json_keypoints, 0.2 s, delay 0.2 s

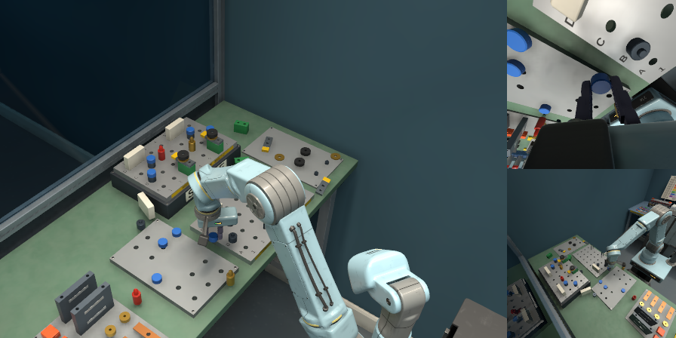R 531 -123 931, 0 -1 -100, -71 -71 1, 25. Base. Camera -138 662 2070, 42 -63 -66, -81 -59 4
{"arm": {"points": [530.9, -121.8, 1050.7, 547.0, -106.9, 930.5, 514.8, -138.9, 930.8]}, "base": [0.0, 0.0, 0.000]}

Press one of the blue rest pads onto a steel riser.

{"arm": {"points": [507.7, -177.2, 1050.6, 519.4, -165.0, 930.5, 494.3, -190.4, 930.8]}}
